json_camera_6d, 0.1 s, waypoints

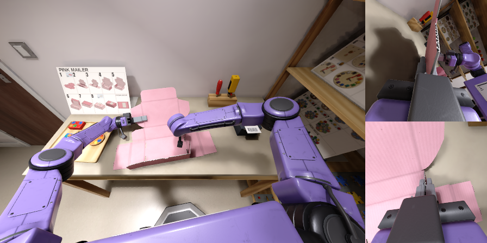R -1 25 697, 7 5 100, 99 -16 -6, 7. L -220 -20 716, 98 -17 14, 15 6 -99, 7. Base. Camera 620, 0 -64 -77
{"right": {"position": [-0.001, 0.025, 0.697], "rotation": [-0.154, -0.986, 0.059, 0.986, -0.157, -0.061], "gripper": 0.007}, "left": {"position": [-0.220, -0.020, 0.716], "rotation": [-0.161, -0.983, -0.089, 0.149, 0.065, -0.987], "gripper": 0.007}, "base": [0.000, 0.000, 0.000]}

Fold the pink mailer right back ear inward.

{"right": {"position": [-0.012, 0.026, 0.698], "rotation": [-0.157, -0.986, 0.058, 0.939, -0.167, -0.299], "gripper": 0.000}, "left": {"position": [-0.220, -0.019, 0.715], "rotation": [-0.170, -0.981, -0.090, 0.145, 0.066, -0.987], "gripper": 0.000}, "base": [0.000, 0.000, -0.001]}
